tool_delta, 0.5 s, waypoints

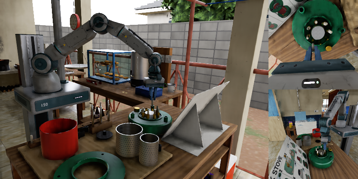R 114 324 1040, -1 100 5, -96 0 -27, 9. Camera 1279, 1 26 97, 100 -2 0

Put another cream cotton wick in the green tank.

R502499520500500500499
